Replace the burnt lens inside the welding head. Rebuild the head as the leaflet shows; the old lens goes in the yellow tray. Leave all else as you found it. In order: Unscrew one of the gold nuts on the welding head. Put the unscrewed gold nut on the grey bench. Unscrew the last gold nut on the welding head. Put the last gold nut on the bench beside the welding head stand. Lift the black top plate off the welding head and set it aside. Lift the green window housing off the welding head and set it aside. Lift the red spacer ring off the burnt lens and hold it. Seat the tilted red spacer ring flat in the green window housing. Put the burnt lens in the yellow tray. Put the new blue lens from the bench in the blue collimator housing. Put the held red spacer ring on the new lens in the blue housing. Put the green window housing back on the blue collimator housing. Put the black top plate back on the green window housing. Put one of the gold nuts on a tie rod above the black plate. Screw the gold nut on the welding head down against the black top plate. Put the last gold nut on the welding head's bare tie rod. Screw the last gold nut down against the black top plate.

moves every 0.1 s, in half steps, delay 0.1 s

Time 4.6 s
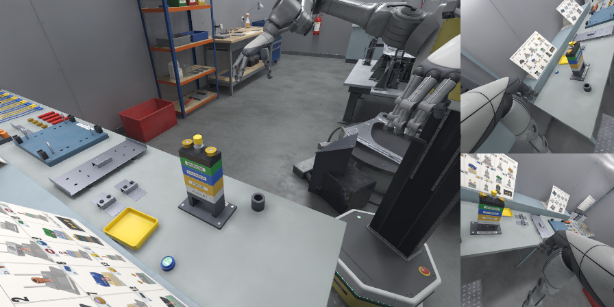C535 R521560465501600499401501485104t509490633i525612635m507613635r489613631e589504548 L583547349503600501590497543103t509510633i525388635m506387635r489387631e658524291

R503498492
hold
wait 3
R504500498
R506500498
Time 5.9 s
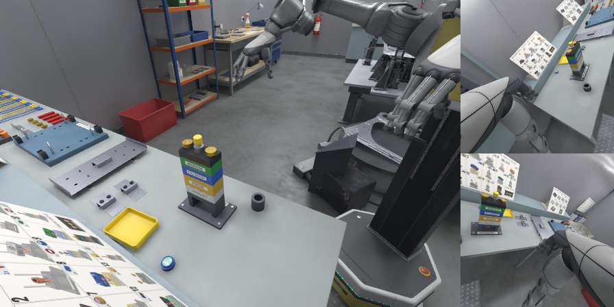C535 R521560464500600499401500484104t509490633i525612635m507613635r489613631e589504547 L583547349503600501590497543103t509510633i525388635m506387635r489387631e658524290

B502490507
B503484512
B505478516
B506472520
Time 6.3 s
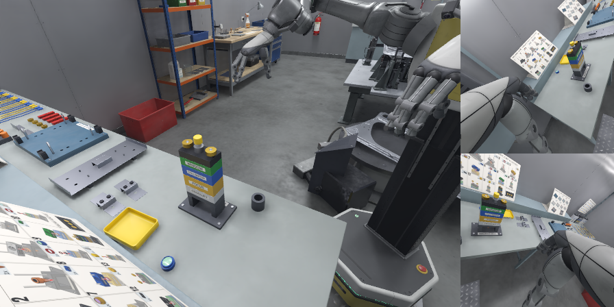C535 R518560463500600499402500482104t509490633i525612635m507613635r489613631e581504549 L583547350503600501589497546103t509510633i525388635m506387635r489387631e659524294

B507466524
B509461528
B510457532
B511453535
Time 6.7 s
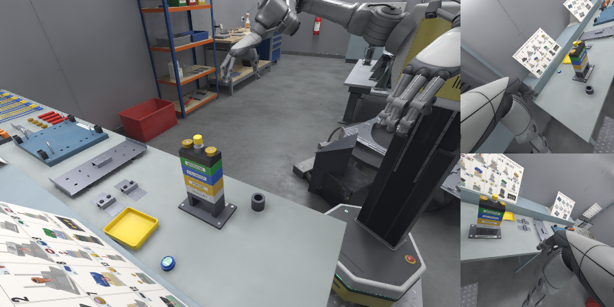C535 R506560461500600499403500474104t509490633i525612635m507613635r489613631e561504552 L580547353503600501585497553103t509510633i525388635m506387635r489387631e660524305

B512447539
B514443541
B515441543
B515438545
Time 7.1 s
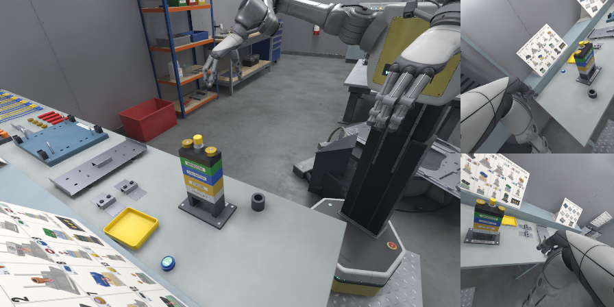C535 R489560456501600499407500463104t509490633i525612635m507613635r489613631e532504553 L575547358503600502578497562103t509510633i525388635m506387635r489387631e661524320

R502502499 B515436548
B516434549
R503502501501500502500 B517433549
B517433549
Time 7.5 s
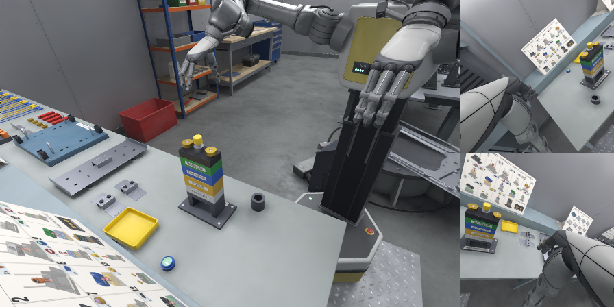C535 R470560448500600499414500450104t509490633i525612635m507613635r489613631e497504549 L569547363503600502568497573103t509510633i525388635m506387635r489387631e659524338

B516433549
B516433549
B516435548
B516436547
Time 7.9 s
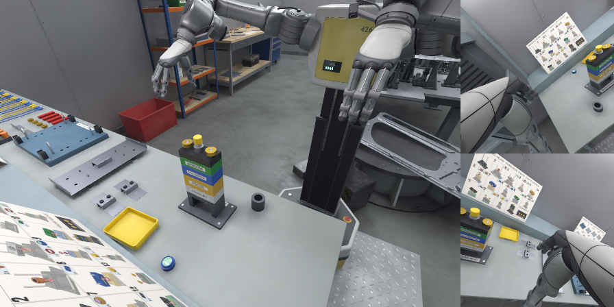C535 R451560436500600500422500437104t509490633i525612635m507613635r489613631e464504540 L562547368503600502557497582103t509510633i525388635m506387635r489387631e655524356

B515438546
B514441543
B513445540
B512448538
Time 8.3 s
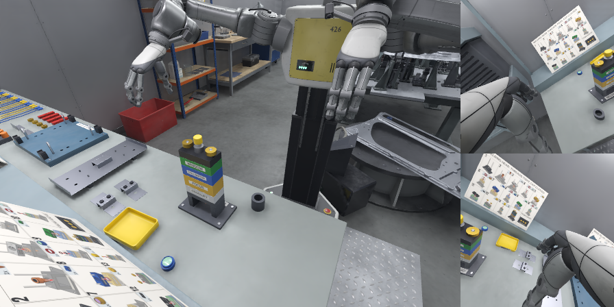C535 R435560424500600500431500427104t509490633i525612635m507613635r489613631e435504528 L554547371502600503545497589103t509510633i525388635m506387635r489387631e649524371

B511453535
B510458531
B509463527
B507468524
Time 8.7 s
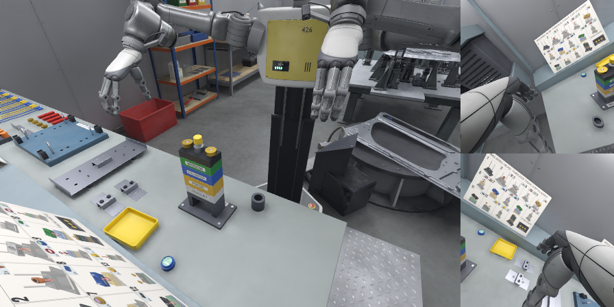C535 R423561411501600500439500421104t509490633i525612635m507613635r489613631e415504515 L547547371503600503535496593103t509510633i525388635m507387635r489387631e647524383

B506473520
B504479515
B503485511
B502491506
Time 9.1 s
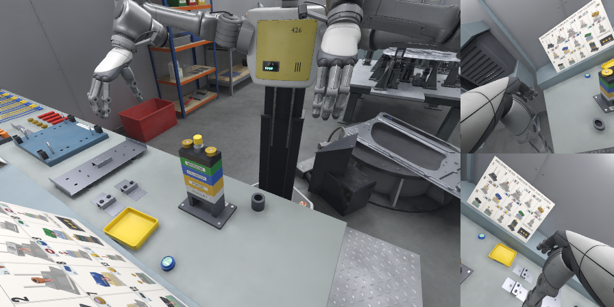C535 R420560406500600499444500417104t509490633i525612635m507613635r489613631e405503509 L546547373502600503530497595103t509510633i525388635m506387635r489387631e644524388

hold
hold
hold
hold
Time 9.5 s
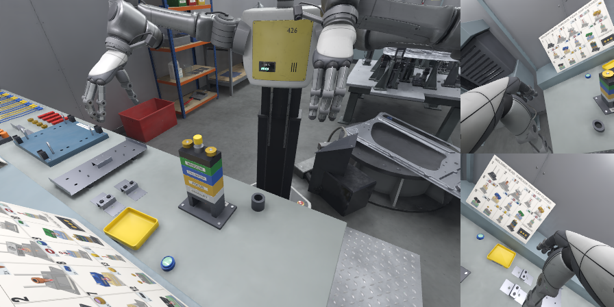C535 R420560404500600500444500417104t509490633i525612635m507613635r489613631e404503509 L546547372502600503529497596103t509510633i525388635m506387635r489387631e643524388

hold
hold
hold
hold
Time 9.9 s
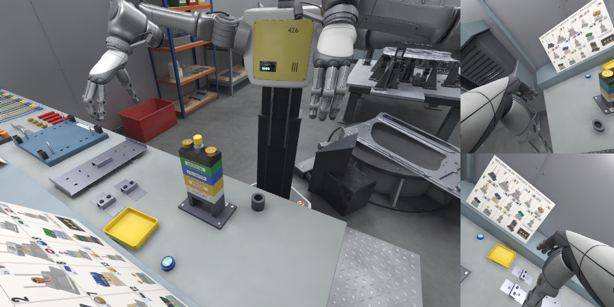C535 R419560405500600500444500417104t509490633i525612635m507613635r489613631e404504509 L545547372502600503530497595103t509510633i525388635m506387635r489387631e643524388

hold
hold
L489506505t500498501i500502501m500502500r500503500
L471514503500498500500t501494501i500506501m500506500r500506500e440486481
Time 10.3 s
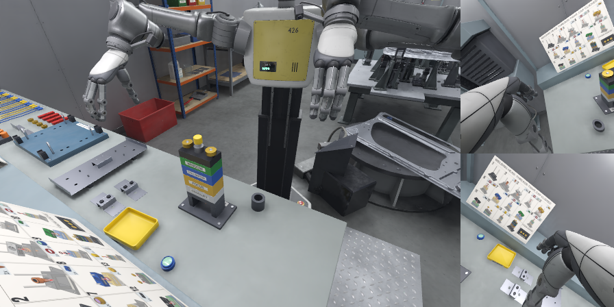C535 R419560405500600500444500417104t509490633i525612635m507613635r489613631e404503509 L546547372502600503529497596103t509510633i525388635m506388635r489387631e642524388

R501502502 L450524504t501491500i500509500m500509500r500509500e422480478
L431528507498498501500t502490500i500508499m500510500r500510500e405490474
L418534510498496501500t502491500m500510500r500510500e383510473
L412538513501496502500t502491500i500505499m500511500r500510500e376518478
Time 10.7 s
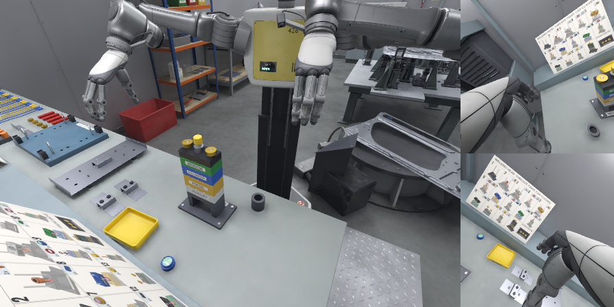C535 R419560405500600500444500417104t509490633i525612635m507613635r489613631e404504509 L532552373502600503528497596083t511499634i525399636m506398635r489398631e627523384

L411540511501496502500t502490500i500507500m500511500r500510500
L411540511498496501500t501496500i500510500m500505500r500505500
L411538509498496501500t501496500i500506500m500505500r500505500
L409538510499496503500t501497500i500505500
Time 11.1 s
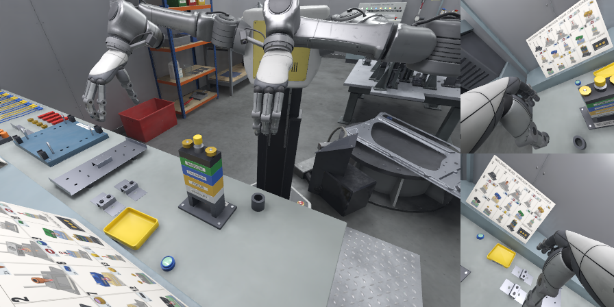C535 R419560405500600500444500417104t509490633i525612635m507613635r489613631e404503509 L512560375503600503524496597064t512490634i525409635m506409635r489408631e606528382

L409536510t501489499i500505500m500504499
L411536509499498503500t500499500i500501500m500501500
L421538509499496503500t500501500i500501500e394510522
L436540507
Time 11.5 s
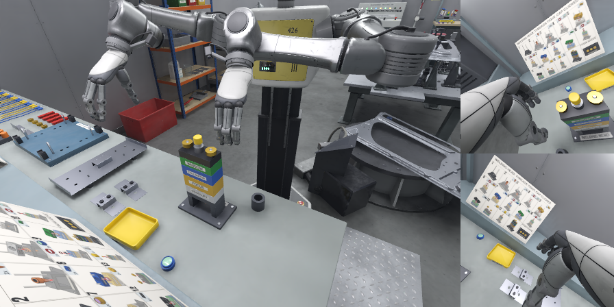C535 R419560405500600500444500417104t509490633i525612635m507613635r489613631e404503509 L491568377502600504522496597055t513484634i525412635m506413635r489411631e586531384

L459540506
L478538505
L494528502
L501518502
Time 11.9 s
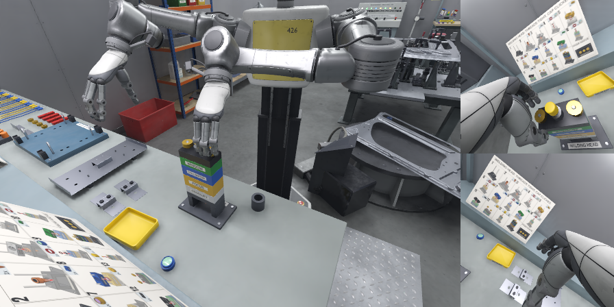C535 R419560405500600500444500417104t509490633i525612635m507613635r489613631e405503509 L483577378502600503521496598057t513486634i525413635m506412635r489411631e580535386

L503510503
L503508503
hold
hold
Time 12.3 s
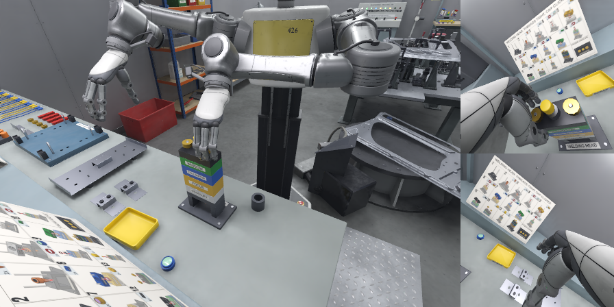C535 R419560405500600500444500417104t509490633i525612635m507613635r489613631e404503509 L482579378501600503521497598057t513486634i525413635m506412635r489411631e580536386

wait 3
L505500502
L507500501
hold
L505502502
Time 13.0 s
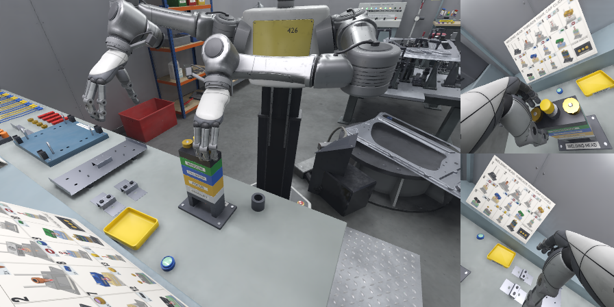C535 R419560405500600500444500417104t509490633i525612635m507613635r489613631e404503509 L483578378501600503521497598057t513486634i525413635m506412635r489411631e581536386

hold
hold
L470498521
L445498540
L476500536
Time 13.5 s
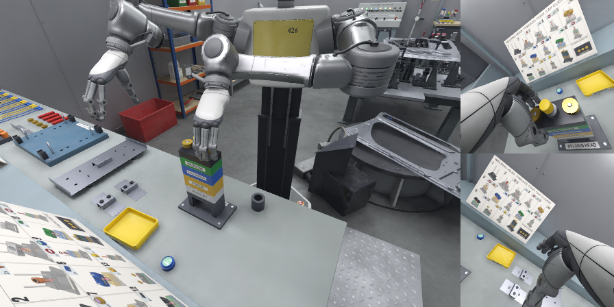C535 R419560405500600500444500417104t509490633i525612635m507613635r489613631e404503509 L478578381501600503521496598057t513486634i525413635m506412635r489411631e574536389

L527500519e494498502
L565500499r500502500e524496490
L581502486500498500500r498508500
L575502482r499510500
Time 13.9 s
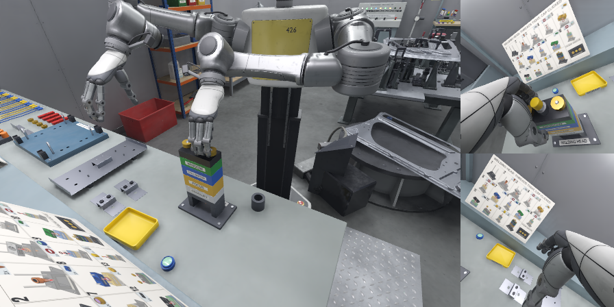C535 R418561405500600500444500417104t509490633i525612635m507613635r489613631e404503509 L483578383501600503522497598061t513486634i525413635m508404636r489408631e583536386

L549500482m499509499r500502500
L491500484i498508500m500502500
R499502503 L439500488i500502500
L417502513m500499500r500499500
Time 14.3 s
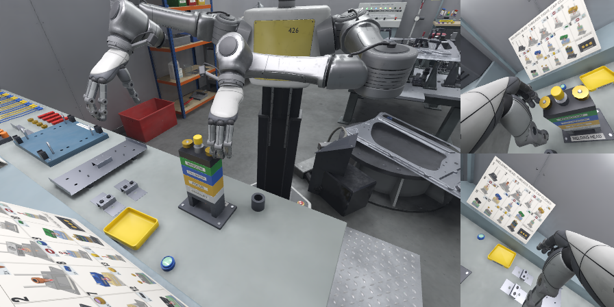C535 R420559405500600500444500417104t509490633i525612635m507613635r489613631e405503509 L487578379501600503521497598057t513486634i524413635m507413635r489413631e581537386

L429504533i500499500e406492534
L481500532e447492520
L535498518
L570500501
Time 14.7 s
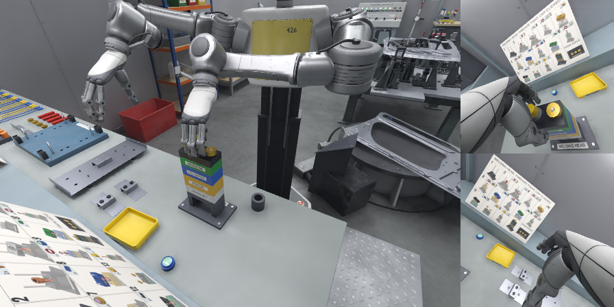C535 R418560405500600500444500417104t509490633i525612635m507613635r489613631e404503509 L476578384502600503521497598057t513486634i525413635m507412635r490409631e575536388

L580502489r498507500
L570502482r499508500
L548502480i498506500m499509499r500502500
L491500484i498508500m500502500e463490509
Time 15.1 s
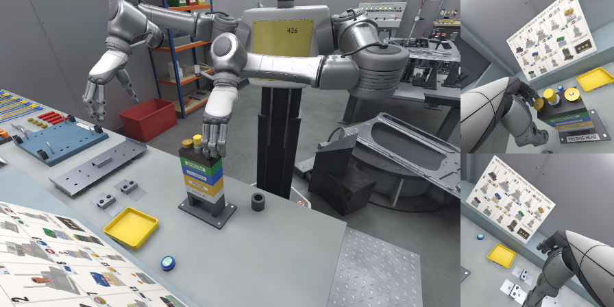C535 R419560404500600500444500417104t509490633i525612635m507613635r489613631e405503509 L490578380501600503521497598059t513486634i525409635m507412635r488413631e588538384

L437500489i500502500r500499500e412486523
L417500513m500499500e395488533
L429502533
L479498533i500499500
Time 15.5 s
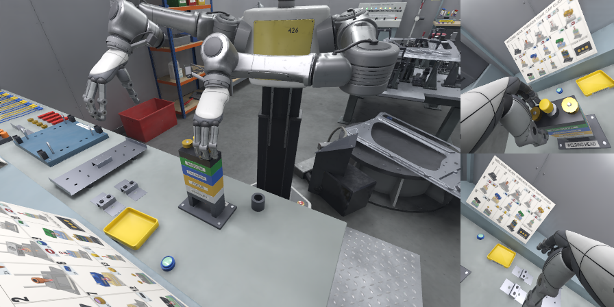C535 R419560405500600500444500417104t509490633i525612635m507613635r489613631e404503509 L478578381502600503521496598057t513486634i525413635m507413635r489412631e573535389

L534498519
L567500500
L580502489r498507500
L571502484r499508499e535500490
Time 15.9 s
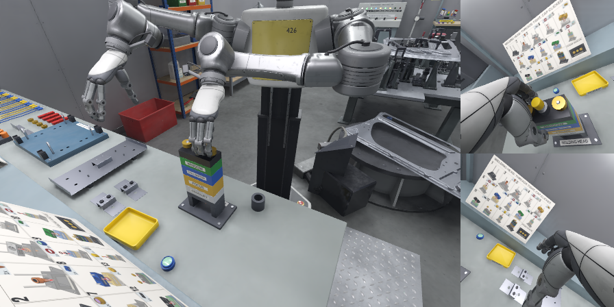C535 R419560405500600500444500417104t509490633i525612635m507613635r489613631e404503509 L484578382501600502521497598062t513486634i525412635m508404636r489409632e583537386

L546504481i498506500m499509499r500502500
L491502482i498508500m500502500r501500500
L439502488i500502500
L417502515m500499500r500499500
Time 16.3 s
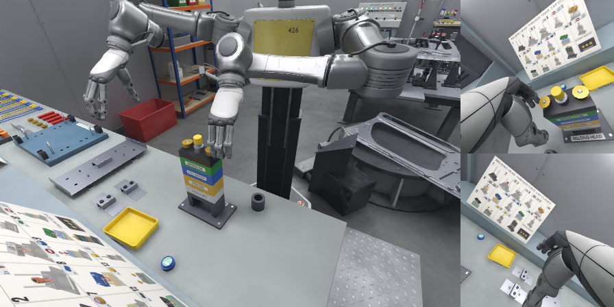C535 R420560405500600500444500417104t509490633i525612635m507613635r489613631e405503509 L487578378501600503521497598056t513486634i524413635m507413635r489413631e582537386

L428502536m500499500
L481500534e447494520
L534498519e498496501
L569498500e530504490
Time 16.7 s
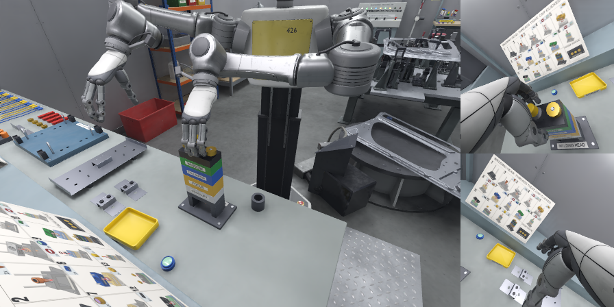C535 R418560405500600500444500417104t509490633i525612635m507613635r489613631e404503509 L477578384502600503521497598057t513486634i525413635m507413635r490408631e575536388

L580500489r498508500e540506488
L570502482r499509500e533502491
L548502480m498509499r500502500
L491500484i498508500m499502500
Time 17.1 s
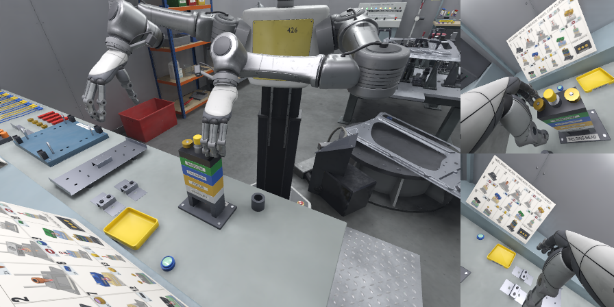C535 R419560404500600500444500417104t509490633i525612635m507613635r489613631e404503509 L490578380501600503521497598059t513486634i526409635m507412635r488413631e588537384

L437502489i499502500r500499500
L417504513m501499500r500499500
L428502534i500499500
L481500532e447494520
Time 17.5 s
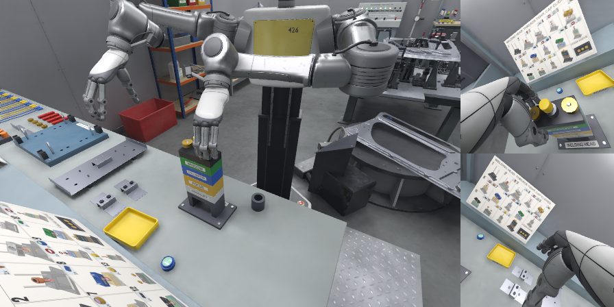C535 R419560405500600500444500417104t509490633i525612635m507613635r489613631e404503509 L478579381502600503521496598057t513486634i524413635m506413635r488412631e573536389

L534498519
L569498500
L582500488r498507500
L570502482m498507500r499509499
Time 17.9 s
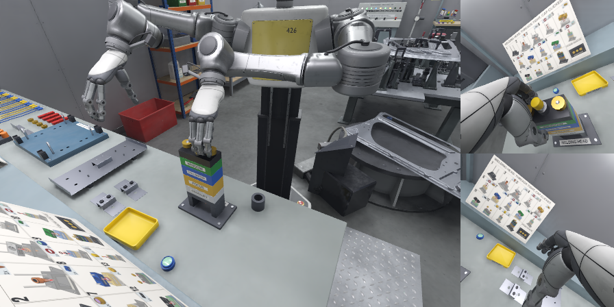C535 R419560405500600500444500417104t509490633i525612635m507613635r489613631e404503509 L484578383501600502522497598062t513486634i525412635m509404636r489409632e583537386

L546502481i498506500m498509499r500502500
L491498484i499508500m499502500
L440498490r500499500e414482523
L417500513i501500500m500499500r500499500
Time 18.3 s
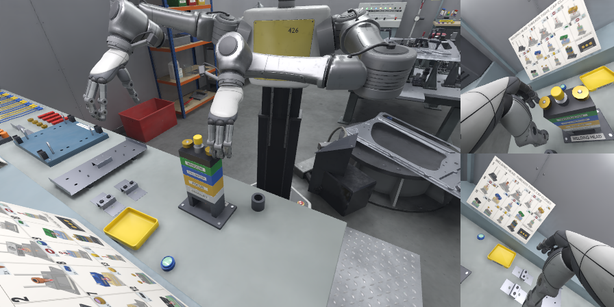C535 R420560405500600500444500417104t509490633i525612635m507613635r489613631e405503509 L487578379501600503521497598057t513486634i525413635m506413635r488413631e581536386

L429502533i500499500
L481500532
L533500517
L567500500
